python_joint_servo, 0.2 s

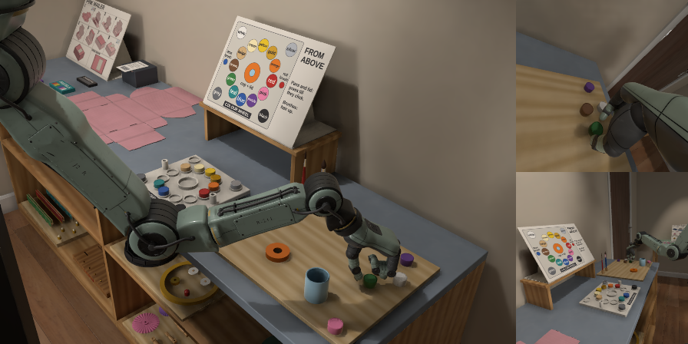R joints -7 28 82 0 -71 0, 761 100 46, 3 0 -100, 99 12 3, 21, tips 19 28 148, 20 84 150, 8 52 90, -13 49 79. Torso joints 560. Base. Camera 554 -799 831, -5 86 -51, 100 7 2
arm.servo_j([-0.117, 0.486, 1.429, 0.001, -1.234, -0.002])
arm.gripper.move(0.021)
arm.move_thumb(0.019, 0.028, 0.148)
arm.move_index(0.020, 0.084, 0.150)
arm.move_middle(0.008, 0.052, 0.090)
arm.move_ring(-0.013, 0.049, 0.079)
torso.move(0.560)
base.move(0.000, 0.000, 0.000)

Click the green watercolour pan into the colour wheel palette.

arm.servo_j([-0.116, 0.478, 1.407, 0.002, -1.200, -0.004])
arm.gripper.move(0.016)
arm.move_thumb(0.019, 0.032, 0.149)
arm.move_index(0.020, 0.078, 0.150)
arm.move_middle(0.008, 0.053, 0.089)
